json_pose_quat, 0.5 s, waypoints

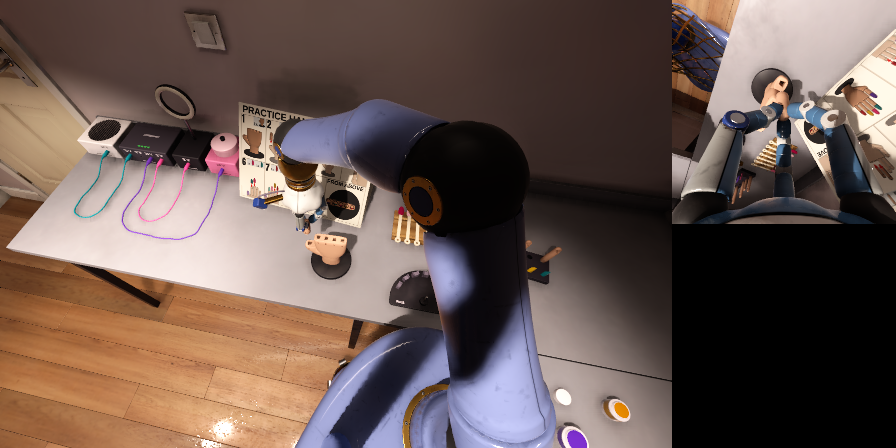R 275 455 211, -1 1 -100, 91 41 0, 8, tips 0 -10 147, 11 7 146, -12 6 146. Base. Head 33 59. Camera -3 188 825, 43 28 -86, 54 -84 0
{"arm": {"position": [0.275, 0.455, 0.211], "rotation": [0.008, -0.543, -0.840, -0.003], "gripper": 0.008, "thumb": [0.000, -0.010, 0.147], "index": [0.011, 0.007, 0.146], "middle": [-0.012, 0.006, 0.146]}, "base": [0.000, 0.000, 0.000], "head": [0.576, 1.032]}

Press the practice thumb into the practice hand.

{"arm": {"position": [0.275, 0.452, 0.171], "rotation": [-0.010, -0.530, -0.848, -0.018], "gripper": 0.000, "thumb": [0.000, 0.000, 0.141], "index": [0.001, 0.001, 0.141], "middle": [-0.001, -0.001, 0.140]}}
